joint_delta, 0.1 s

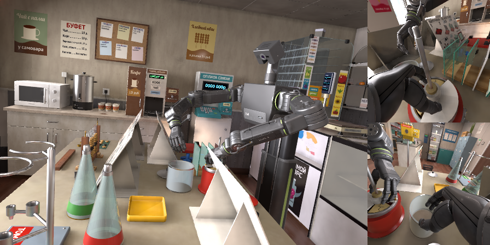R joints 80 18 -98 64 127 -44 -19, 559 46 179, -39 29 -87, 58 81 1, 30, tips 13 18 104, 17 61 105, 3 60 105, -11 61 102, -23 63 92. L joints 85 61 -117 107 125 -26 -21, 429 153 139, -34 -36 -87, -72 69 0, 56, tips 12 -5 105, 20 -74 106, 5 -73 105, -9 -34 55, -18 -33 50. Torso joints 761. Base. Camera 1040 1119 508, -39 -90 -17, -92 38 11

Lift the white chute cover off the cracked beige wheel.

R501501500498506497508501t500500500i500501500m500500500r500500500l500500500 L500500500500500500500501t500500500i500500500m500500500r500500499l501500500
